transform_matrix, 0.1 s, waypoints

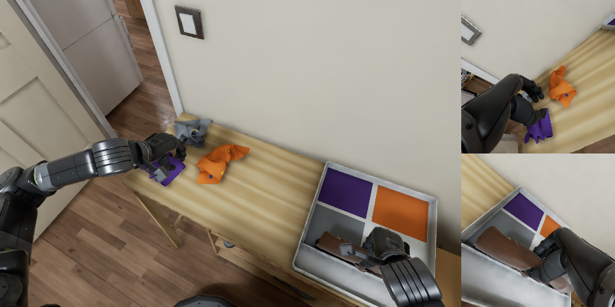R 486 -323 918, 0 0 -100, 100 1 0, 23, tips 16 15 126, 22 53 127, 3 53 128, -13 54 121, -28 49 109. L 450 232 1021, 14 0 -99, -99 2 -14, 19, tips 15 -30 125, 24 -64 125, 6 -64 125, -10 -40 66, -22 -39 59. Base. Camera 182 -123 1613, 50 31 -81, 47 -88 -5
right matrix: -0.007 1.000 0.005 0.486 1.000 0.007 0.001 -0.323 0.001 0.005 -1.000 0.918; gripper: 0.023; thumb: 0.016 0.015 0.126; index: 0.022 0.053 0.127; middle: 0.003 0.053 0.128; ring: -0.013 0.054 0.121; little: -0.028 0.049 0.109
left matrix: -0.018 -0.990 0.136 0.450 -1.000 0.018 -0.002 0.232 -0.001 -0.136 -0.991 1.021; gripper: 0.019; thumb: 0.015 -0.030 0.125; index: 0.024 -0.064 0.125; middle: 0.006 -0.064 0.125; ring: -0.010 -0.040 0.066; little: -0.022 -0.039 0.059
base: 0.000 0.000 0.000

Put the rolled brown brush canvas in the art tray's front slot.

right matrix: -0.006 1.000 0.002 0.476 1.000 0.006 0.001 -0.323 0.001 0.002 -1.000 0.916; gripper: 0.008; thumb: 0.016 0.033 0.123; index: 0.021 0.043 0.124; middle: 0.004 0.044 0.124; little: -0.028 0.050 0.109
left matrix: -0.023 -0.991 0.133 0.450 -1.000 0.022 -0.005 0.232 0.002 -0.133 -0.991 1.021; index: 0.024 -0.063 0.125; little: -0.021 -0.040 0.059
